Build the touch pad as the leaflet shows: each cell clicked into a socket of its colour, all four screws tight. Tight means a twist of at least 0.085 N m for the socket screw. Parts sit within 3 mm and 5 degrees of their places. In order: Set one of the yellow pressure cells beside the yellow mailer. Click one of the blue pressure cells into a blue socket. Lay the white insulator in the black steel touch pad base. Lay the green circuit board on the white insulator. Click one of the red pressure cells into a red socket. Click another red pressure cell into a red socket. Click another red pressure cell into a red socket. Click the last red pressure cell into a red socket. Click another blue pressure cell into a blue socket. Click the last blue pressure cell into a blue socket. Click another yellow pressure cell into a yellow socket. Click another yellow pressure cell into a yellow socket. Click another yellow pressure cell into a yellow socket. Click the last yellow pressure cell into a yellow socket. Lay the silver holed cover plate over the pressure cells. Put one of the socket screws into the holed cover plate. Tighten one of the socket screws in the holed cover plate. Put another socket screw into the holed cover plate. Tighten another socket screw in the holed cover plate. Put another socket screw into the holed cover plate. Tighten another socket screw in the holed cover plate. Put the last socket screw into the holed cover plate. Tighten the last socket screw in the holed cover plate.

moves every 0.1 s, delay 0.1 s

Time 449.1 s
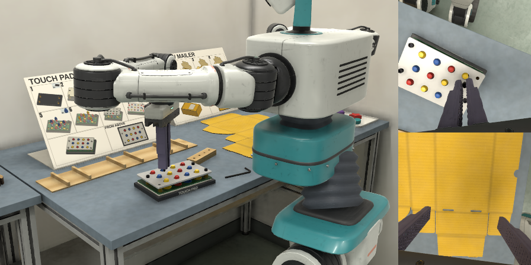C518 R565604638500600500561500421126e639545642 L476614528500600501477501403008e453545455

L497506492499483501500
L498506494499483501500e501499494
Re500500500 L498505495500485500500
L499504496500489500500
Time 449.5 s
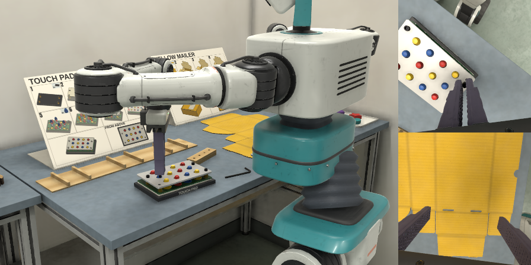C518 R565604638500600500561500421126e639545642 L475616525499600500500500400008e454545453

L499503498500493500500
L499501499500496500500e501496499
L500501499500498500500
hold
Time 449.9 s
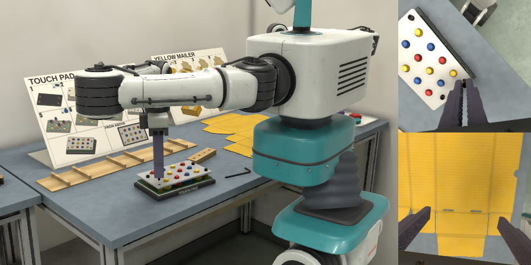C518 R565605638500600500561500421126e639546642 L474617524500600500513500401008e455546452

hold
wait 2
L500501501
L501503501
L501503501
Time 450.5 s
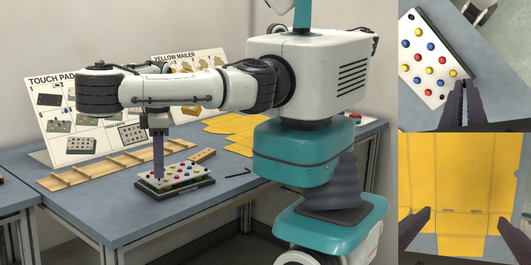C518 R565604638500600500561500421126e639546642 L475617524499600501513501401008e455545452

L501502500
L501502500
hold
hold
